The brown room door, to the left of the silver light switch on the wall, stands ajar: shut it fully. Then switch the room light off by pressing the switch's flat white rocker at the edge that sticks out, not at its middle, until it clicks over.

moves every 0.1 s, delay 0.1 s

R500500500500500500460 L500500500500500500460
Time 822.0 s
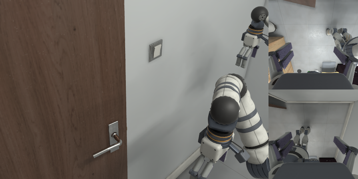C534 R636664545500600500571500570120e696637541 L554664384500600500571500570120e580630442

R496499499501500501460 L497501502502498500460
R490497497503499504460 L492504505505496500460
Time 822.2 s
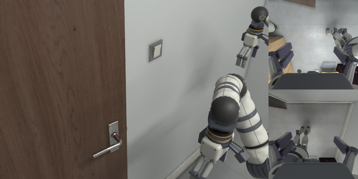C534 R635664545499600501571500570120e696636541 L554664384500600501571499571118e580630442

R481495495506499507500 L484507508510492500460
R473493493508498510460e493496496 L476510512514488500460
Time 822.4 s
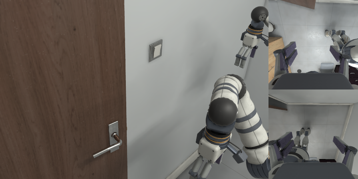C534 R633664545497600503571500571110e696636540 L552665385501600505569496573090e579630441

R465490491510498513460e490497497 L469513516518484500480
R458489490512497516460e486500500 L464516520522481500500
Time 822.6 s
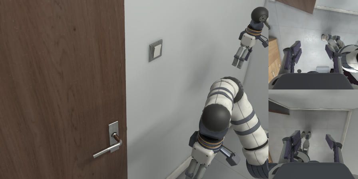C534 R625661543487599511570501572080e693635539 L545668389500598518559485579060e574631437

R454488489513497518460e484502502 L461516521524479500500e484503477
R454487488514497519460e482503503 L460516521525478500500e489501478
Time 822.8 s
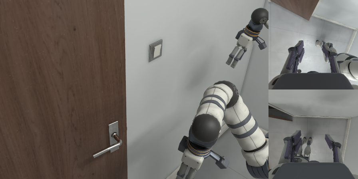C534 R618660541479596518568502573067e691635539 L539671392498595530550475583060e572632435

R454486489514497519460e481503502 L460516521525478501500e490502480
R454487489513497518461e479503501 L460516520525479501500e494500481
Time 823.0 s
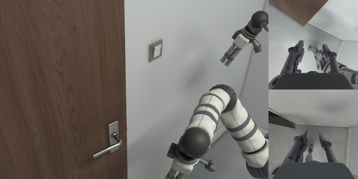C534 R609657539466590527567502574040e687635539 L531674397493589545536460584060e569632430

R454487489513497518500e477505501 L460515520524479501500e496499483
R455486488513497519500e478504499 L460514520524478501500e494502487
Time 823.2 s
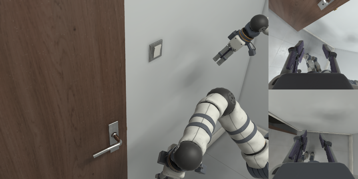C534 R599654537456583534565503576037e683636539 L523678401487580558524446580060e567633426

R454487488514497519500e480501495 L459515520524477501500e491506492
R454486488514497519500e482498492 L459515520524478501500e491508494
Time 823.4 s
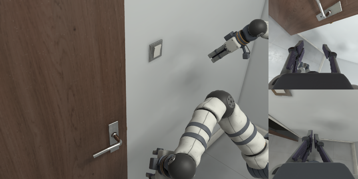C534 R590651535446573541563504577000e678636539 L515681406477570568512433573060e566633424

R454486488514496518500e482497490 L459515519524478501500e491507496
R455486488514496518500e481498490 L460515519524478501500e489511501
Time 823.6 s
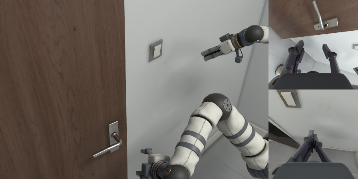C534 R578648532435559548561503579000e672635536 L505685411464554576500419558060e562636422

R455485488514497519500e479499488 L460515519524477500500e489511503
R455487488514497519500e477501488 L460516518524478500500e491510502
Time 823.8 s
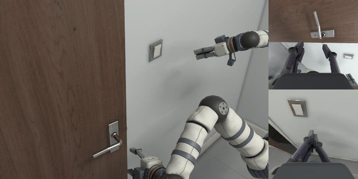C534 R569645530427545552559502581000e667635534 L497688416453542578492410543060e560638422

R459487489513497517500e478502489 L463514516522479500500e493508500
R466489491511497514500 L469512513518482500500e495506501
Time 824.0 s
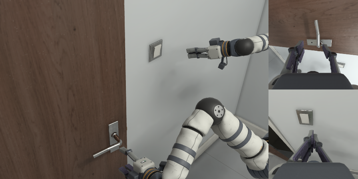C534 R562643528423535554558501582000e664635532 L491690419444532577487405530060e559639422

R475491493508498511500 L477509510514487500500e495506503
R483494495506498508500 L485507507509491500500e495507506
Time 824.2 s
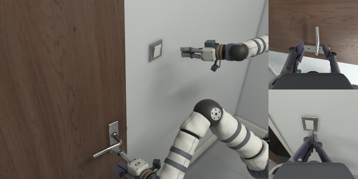C534 R554641527419523555556500583000e658636529 L484693422435522573484402515060e557642422

R490496497 L492504503505494500500e497505507
R496500500501499502500 L497502501e499502504
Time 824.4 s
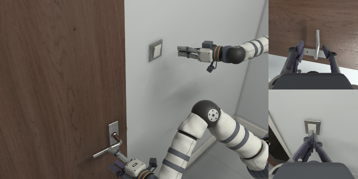C534 R552640526418519554555500583000e658636529 L482693423432519571484402510060e557642423

hold
hold
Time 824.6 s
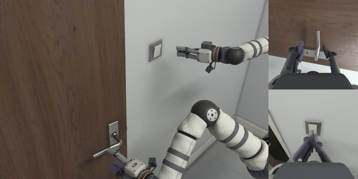C534 R552640526418518554555500584000e657637529 L482694423431518570483402509060e556643424

R500501500
hold
